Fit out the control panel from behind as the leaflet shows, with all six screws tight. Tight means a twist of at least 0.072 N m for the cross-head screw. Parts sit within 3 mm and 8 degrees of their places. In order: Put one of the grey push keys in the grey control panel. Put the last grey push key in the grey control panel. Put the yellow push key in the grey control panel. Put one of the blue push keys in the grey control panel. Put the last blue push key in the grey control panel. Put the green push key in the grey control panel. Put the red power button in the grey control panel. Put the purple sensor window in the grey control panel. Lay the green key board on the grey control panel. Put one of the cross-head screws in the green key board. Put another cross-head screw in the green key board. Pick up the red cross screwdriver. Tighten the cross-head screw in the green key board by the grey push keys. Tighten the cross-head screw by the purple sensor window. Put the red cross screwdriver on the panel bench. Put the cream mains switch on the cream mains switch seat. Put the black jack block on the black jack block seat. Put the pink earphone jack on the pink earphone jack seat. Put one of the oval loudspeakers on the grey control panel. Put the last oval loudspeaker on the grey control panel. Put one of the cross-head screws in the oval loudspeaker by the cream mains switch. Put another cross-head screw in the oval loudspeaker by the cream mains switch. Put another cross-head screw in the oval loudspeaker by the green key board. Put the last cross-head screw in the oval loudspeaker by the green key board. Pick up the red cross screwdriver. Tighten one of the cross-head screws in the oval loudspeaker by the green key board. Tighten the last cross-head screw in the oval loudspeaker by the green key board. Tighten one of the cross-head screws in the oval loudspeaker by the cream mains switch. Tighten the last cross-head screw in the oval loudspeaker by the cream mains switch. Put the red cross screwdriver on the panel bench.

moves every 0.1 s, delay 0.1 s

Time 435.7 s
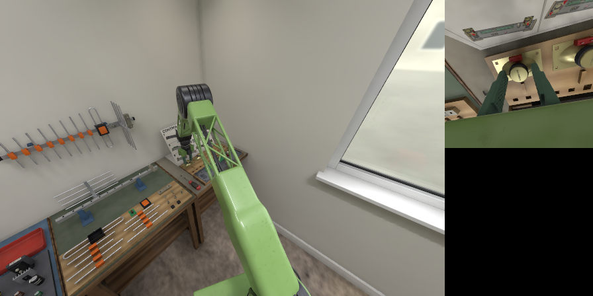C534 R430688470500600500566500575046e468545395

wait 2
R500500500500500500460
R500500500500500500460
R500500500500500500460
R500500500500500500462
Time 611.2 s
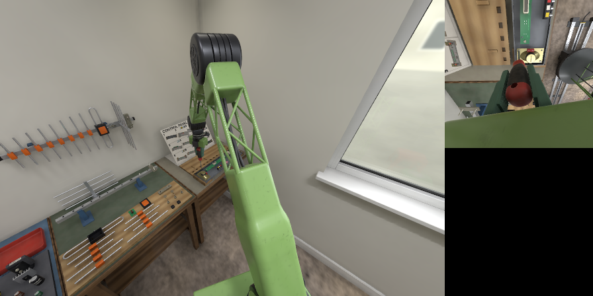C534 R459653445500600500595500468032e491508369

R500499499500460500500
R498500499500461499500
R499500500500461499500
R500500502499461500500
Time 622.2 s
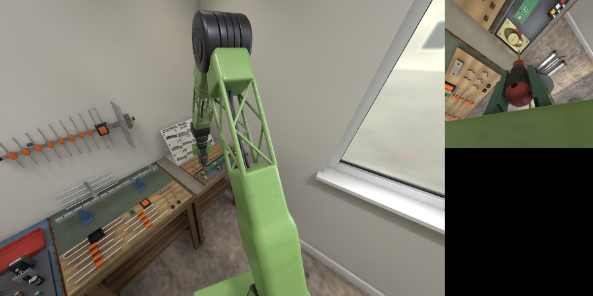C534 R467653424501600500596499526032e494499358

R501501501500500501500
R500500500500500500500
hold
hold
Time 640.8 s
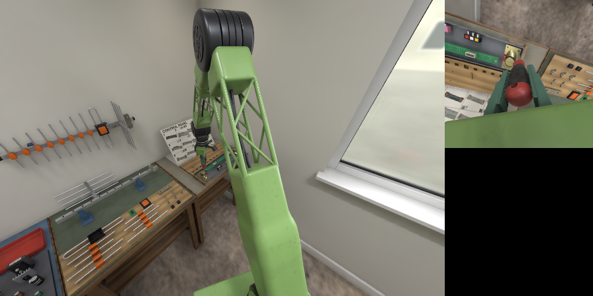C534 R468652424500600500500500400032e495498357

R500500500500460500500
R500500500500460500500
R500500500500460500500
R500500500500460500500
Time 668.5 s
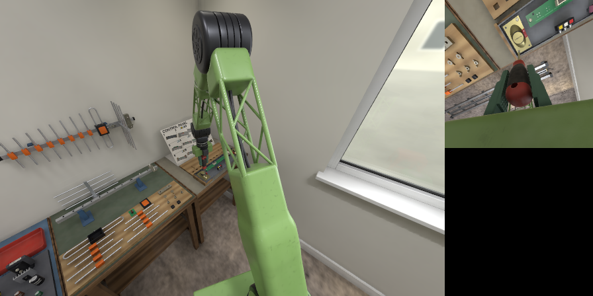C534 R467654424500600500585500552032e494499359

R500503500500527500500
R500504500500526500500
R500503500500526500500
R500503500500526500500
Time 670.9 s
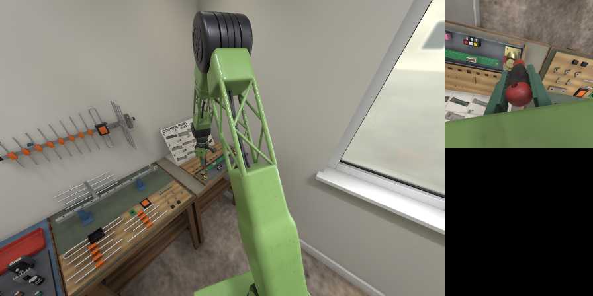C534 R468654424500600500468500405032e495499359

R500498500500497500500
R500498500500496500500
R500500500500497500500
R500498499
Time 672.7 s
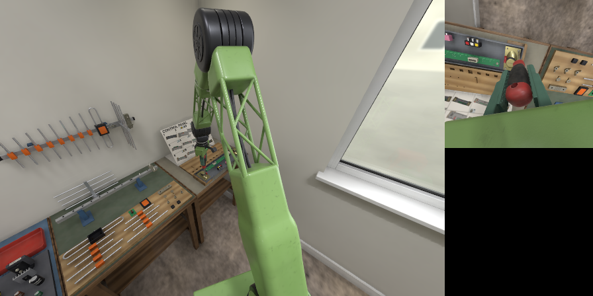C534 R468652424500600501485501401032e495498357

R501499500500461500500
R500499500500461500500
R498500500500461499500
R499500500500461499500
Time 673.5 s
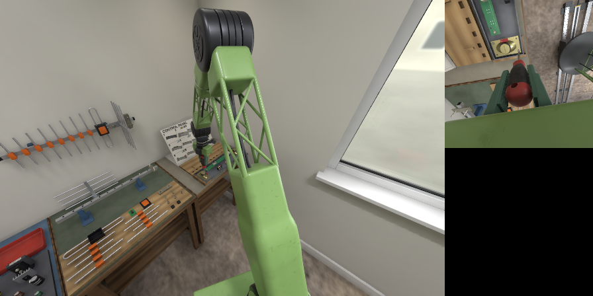C534 R468652424500600501588500452032e495498357

R501499500500461500500
R500500500500461500500
R500500500500461500500
R499500500500460499500
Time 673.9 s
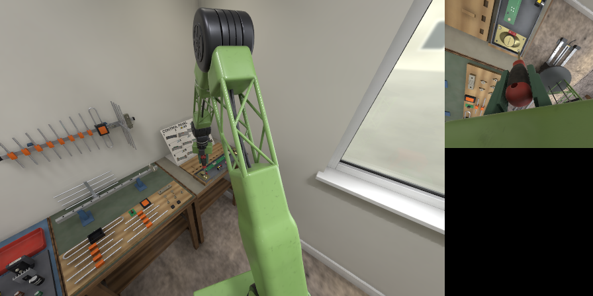C534 R468652424500600501599500511032e495498357

R499499500500460499500
R500500500500461500500
R501500500500461500500
R500500500500461500500
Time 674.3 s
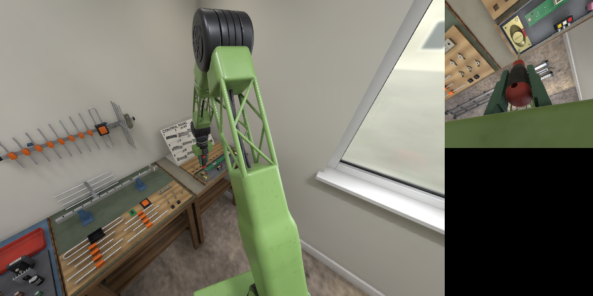C534 R468652424500600500575500566032e495498357

R500500500500461500500
R501500500500461500500
R500499500500472500500
R500499500
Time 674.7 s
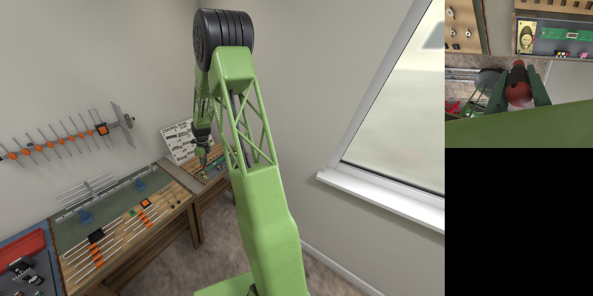C534 R468652424500600500531500595032e495498357

R500500500500498500500
hold
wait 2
R500500500
R500501500
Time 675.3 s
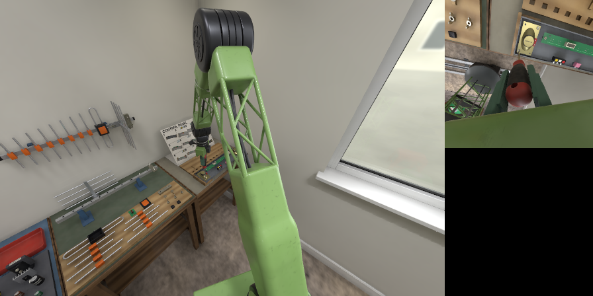C534 R468652424500600500522500598032e495498357

R500502500
R500502500
R500502500
R500502500
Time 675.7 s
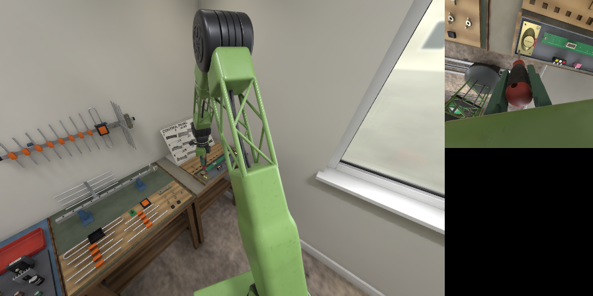C534 R468653424500600500522500598032e495499358

R500502500
R500502500
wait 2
R501502500
hold
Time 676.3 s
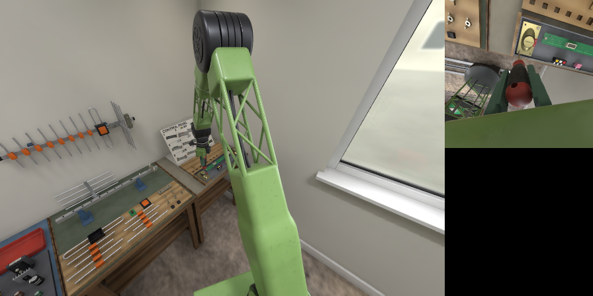C534 R468654424500600500522500598032e495499358

hold
R500503500
hold
hold
R499504500500508499500
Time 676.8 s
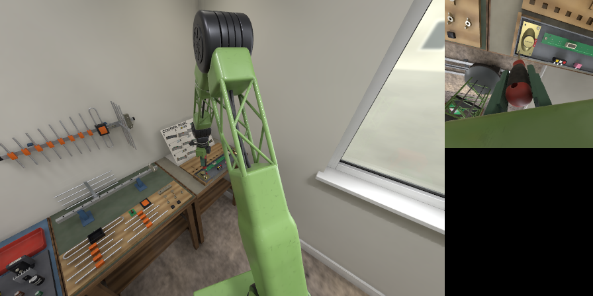C534 R468654424499600500522500598032e495499358

R499503500500519499500
R501503501499524500500
R502503500500526501500
R501503500500527500500
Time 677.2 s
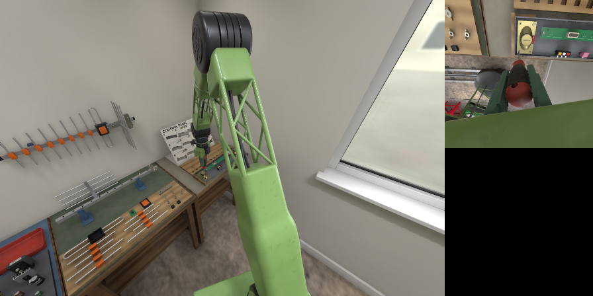C534 R468654424499600500548501588032e495499359

R500503500500526499500
R499503501499526499500
R500503500500526500500
R500504500500526500500
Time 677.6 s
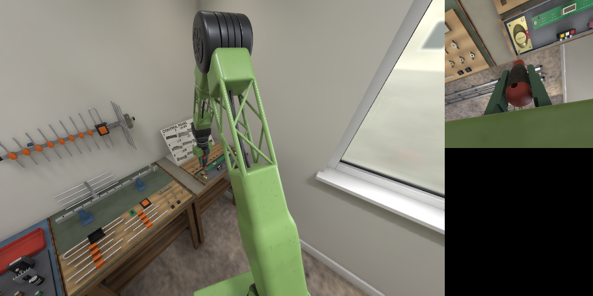C534 R467654424500600500579500562032e495499359

R501503500500527500500
R500503500500527500500
R501504500500526500500
R501503500500526500500
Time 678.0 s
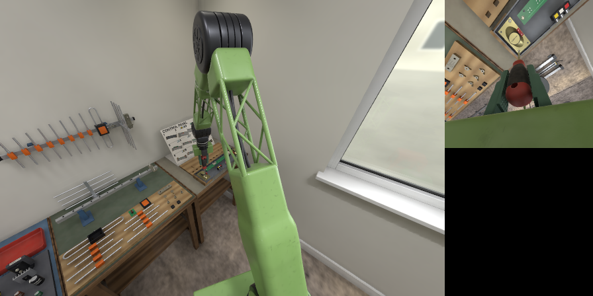C534 R468654424499600500597501526032e495499359

R499503500500526499500
R499504500500526499500
R500503500500526500500
R500504500500526500500
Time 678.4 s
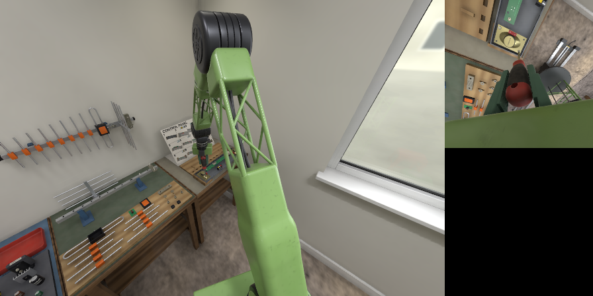C534 R468654424500600500599500486032e495499359

R500503500500527500500
R500503500500527500500
R500504500500526500500
R500504500500526500500
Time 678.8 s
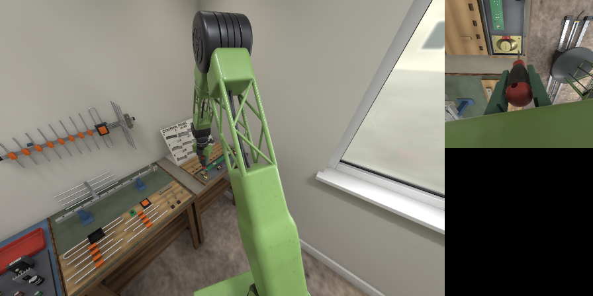C534 R468654424500600501586501448032e494499359

R500503500500526500500
R500503500500526500500
R500503500500526500500
R500504500500526500500
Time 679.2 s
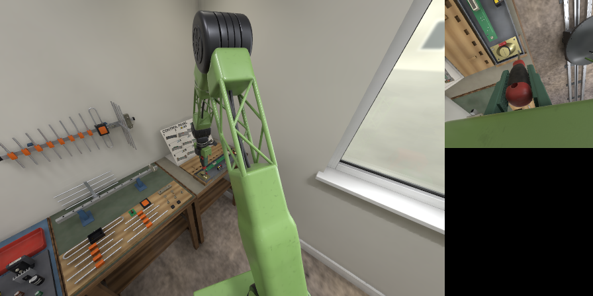C534 R468654424500600500559500419032e495499359

R500504500500527500500
R500503501499527500500
R500503500500526500500
R500503500500526500500
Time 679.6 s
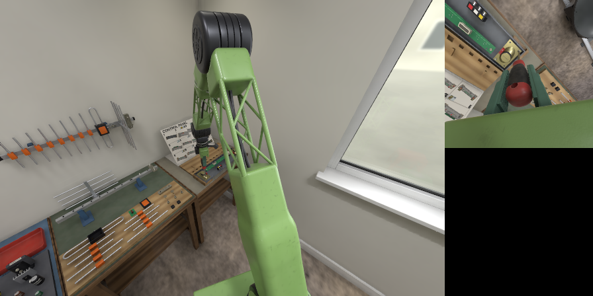C534 R468654424500600500527500404032e495499359

R501504500500526500500
R500504500500526500500
R501503500500526500500
R499500500500517499500
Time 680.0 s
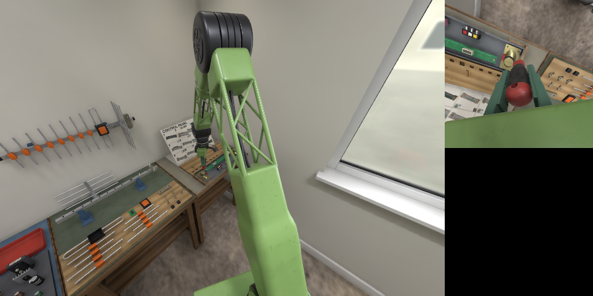C534 R468654424499600500488500401032e495499359

R500499500500505500500
R500499500500498500500
R500499500500496500500
R500499500500497500500
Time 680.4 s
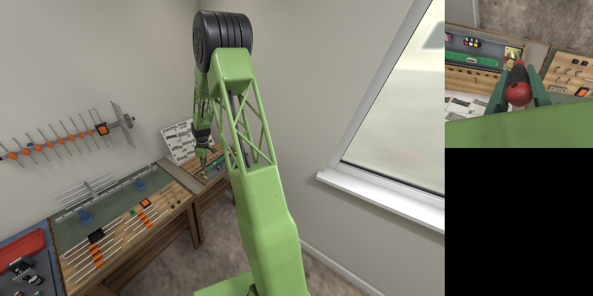C534 R468654424500600500476500403032e495499358

R500498500500498500500
R500497500
R500497500
hold
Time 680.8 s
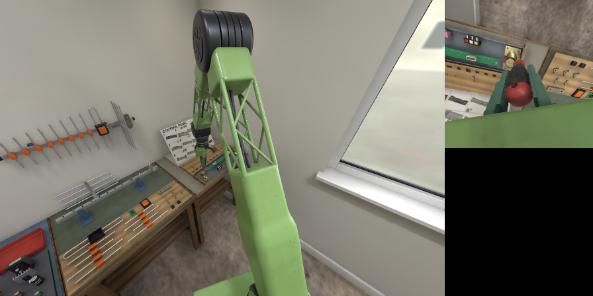C534 R468653424500600500478500402032e495499358

hold
hold
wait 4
R500500500500495500500
R500500500500480500500
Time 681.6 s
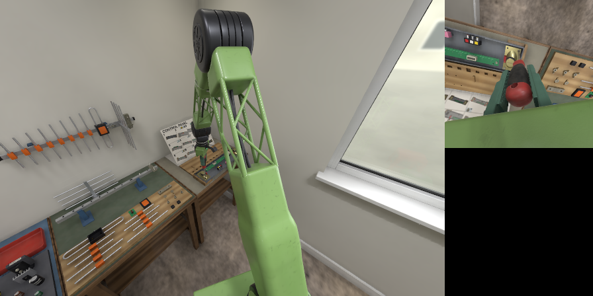C534 R468653424500600500482500402032e495499358

R500500500500466500500
R500499500500461500500
R500499500500461500500
R500500500500461500500
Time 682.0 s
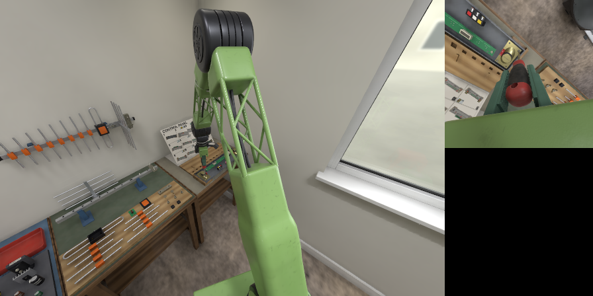C534 R468652424500600500537500407032e495499358

R500500500500461500500
R500500500500461500500
R500500500500461500500
R500500500500461500500
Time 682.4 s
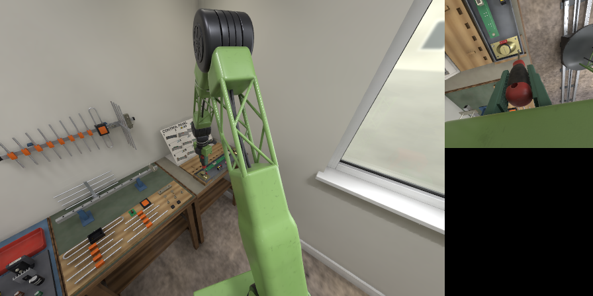C534 R468653424500600500579500438032e495499358

R500500500500460500500
R500500500500460500500
R499500500500461499500
R499499500500461499500
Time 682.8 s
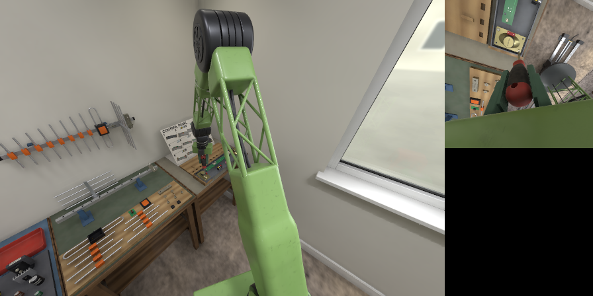C534 R467653424500600500600500503032e495499358

R500499500500461500500
R500500500500461500500
R500500500500460500500
R500500500500460500500
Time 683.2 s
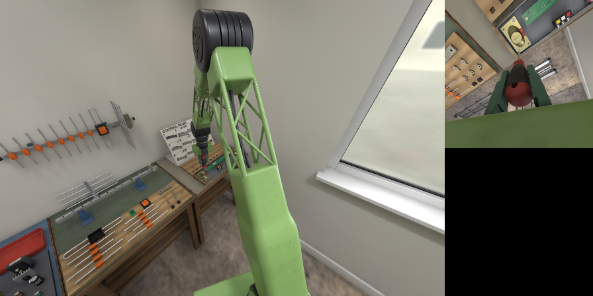C534 R467653424500600500580500560032e495499358

R501500500500461500500
R500500500500461500500
R500500500500461500500
R500499500500466500500
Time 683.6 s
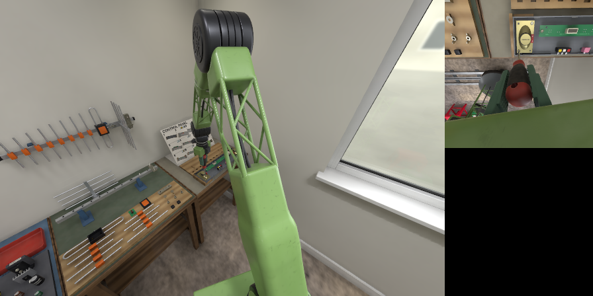C534 R467653424500600500539500592032e495499358

R500499500500481500500
R500500500500494500500
hold
hold
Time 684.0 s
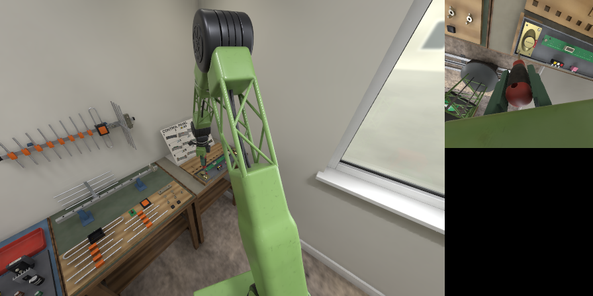C534 R467653424500600500515500599032e495499358

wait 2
R500501500
hold
R500502500
R500502500
R500502500
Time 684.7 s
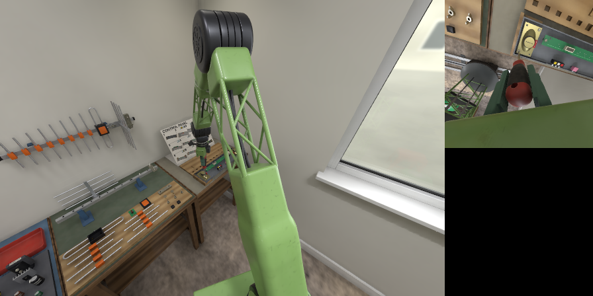C534 R467653424500600500515500599032e495499358

R500502500
R500502500
R500502500
hold
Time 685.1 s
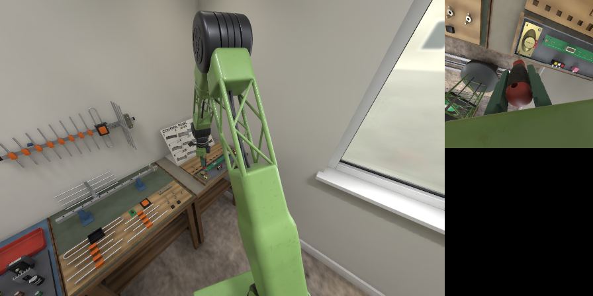C534 R467654424500600500515500599032e495499359

R500502500
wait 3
R500503500
hold
R500503500500503500500
R500503500500513500500
R500504500500523500500
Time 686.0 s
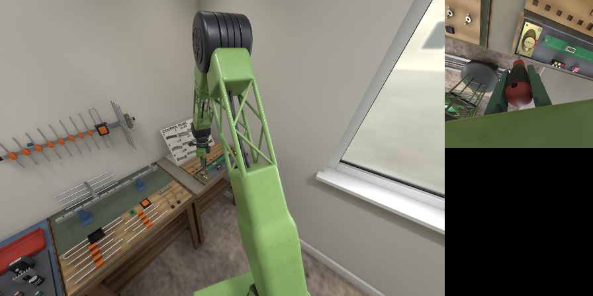C534 R467654424500600500519500598032e495499359

R500503500500526500500
R500503500500526500500
R500503500500526500500
R500504500500526500500
